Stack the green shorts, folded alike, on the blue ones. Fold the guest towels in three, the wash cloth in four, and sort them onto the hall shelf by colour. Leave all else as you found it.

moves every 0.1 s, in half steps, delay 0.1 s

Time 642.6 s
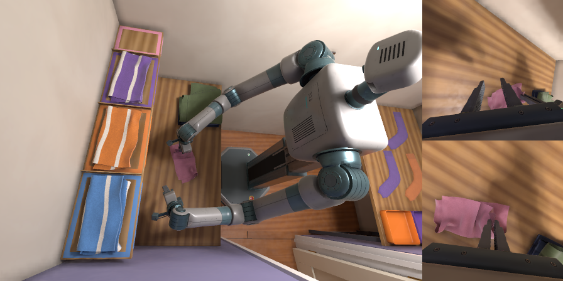C568 R504794340493600500470498595008e570731399 L487775277476585547469447579046e586738250

R499516510
R499518510497500501500
R499518510
R498518512
R496516511498498499500
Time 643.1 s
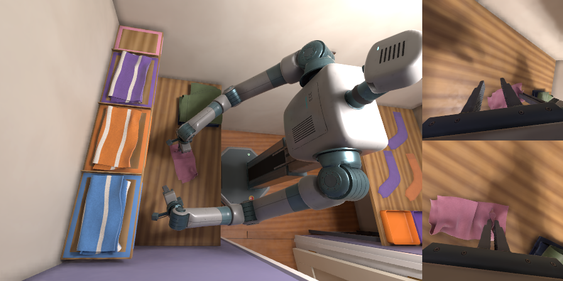C568 R503797341493600500470498595008e571731400 L487775277476585547469447579046e586738250

R497516509
R499516510
R500514511497500501515
R500510511499500502500
R499504510
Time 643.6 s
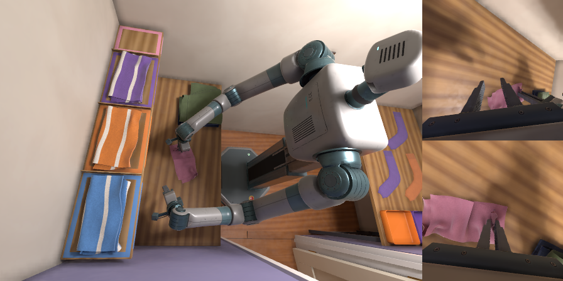C568 R502801344493600498469499595023e571731401 L486775277476585547469447579046e586738250

R499500510502500501497
R499498510502500501507
R499498510504500501500
R499498510506500502510
R498498512506500502500
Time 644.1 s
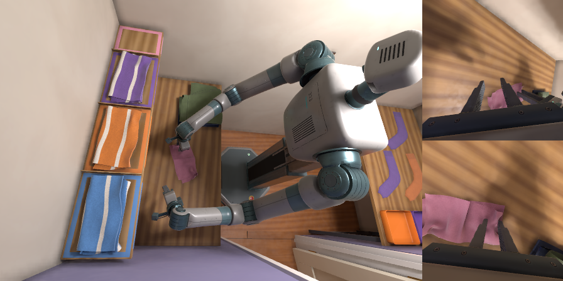C568 R501802346492600499469498595030e571731402 L487775277476585547469447579046e586738250

R499496510506500502500
R499496508
hold
hold
R502498501
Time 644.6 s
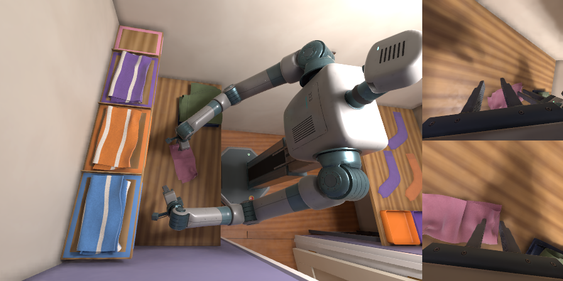C568 R501802348491600503469494595038e571731402 L487775277476585547469447579046e586738250

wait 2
R503494499498500499500
R503490499496500499505
R503490497494502498500
R505492493492502497500
R506496489491500497500
R506500489489500496500
